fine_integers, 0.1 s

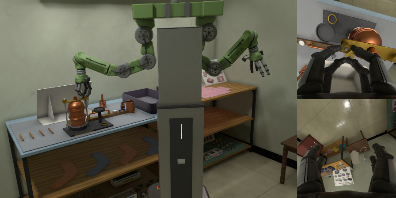R 105 -568 1134, 3 -34 -94, 100 8 0, 126, tips 18 -74 147, 18 74 147, -18 74 147, -18 -74 147. L 123 635 1018, 0 0 -100, -70 71 0, 20, tips 19 17 146, 18 -19 146, -18 -5 145, -18 4 146. Base. Camera -1645 190 1454, 96 0 -26, -1 -100 -4
10494,-56766,113407,19408,21074,-3391,12610,1842,-7391,14664,1842,7369,14672,-1842,7369,14671,-1842,-7372,14670,12335,63542,101786,-11921,29025,49,1953,1913,1652,14592,1842,-1901,14624,-1842,-532,14518,-1842,426,14572,0,0,0

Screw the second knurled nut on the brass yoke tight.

10501,-56797,113387,19404,21067,-3384,12610,1842,-7381,14669,1842,7362,14675,-1842,7362,14675,-1842,-7362,14675,12351,63425,101813,-11162,29334,41,468,1815,-724,13422,2042,1608,12823,-1842,2546,12440,-1842,-2749,12397,4,0,5
